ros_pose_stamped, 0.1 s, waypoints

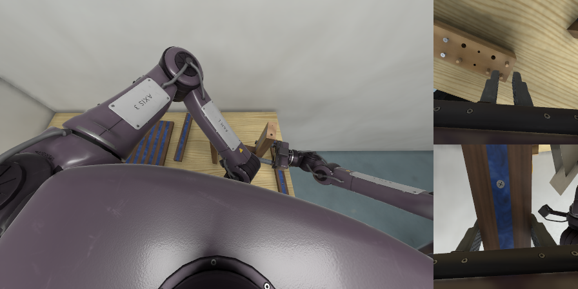R 389 -89 232, 0 100 -4, -100 0 0, 64. L 224 -22 119, 0 0 -100, 57 -82 0, 20. Base. Camera 116 12 792, 42 11 -90, 25 -97 0
right_pose: {position: {x: 0.3886, y: -0.0888, z: 0.2316}, orientation: {x: -0.511, y: 0.510, z: 0.488, w: 0.491}}
right_gripper: {position: 0.0638}
left_pose: {position: {x: 0.2243, y: -0.0222, z: 0.1192}, orientation: {x: -0.954, y: -0.300, z: -0.001, w: 0.001}}
left_gripper: {position: 0.0200}
base: {forward: 0.0000, left: 0.0000, turn_left: 0.000}

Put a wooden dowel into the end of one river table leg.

right_pose: {position: {x: 0.3870, y: -0.0860, z: 0.2302}, orientation: {x: -0.514, y: 0.512, z: 0.486, w: 0.488}}
right_gripper: {position: 0.0538}
left_pose: {position: {x: 0.2244, y: -0.0229, z: 0.1122}, orientation: {x: -0.953, y: -0.303, z: 0.002, w: 0.000}}
left_gripper: {position: 0.0206}
base: {forward: -0.0002, left: 0.0000, turn_left: 0.000}
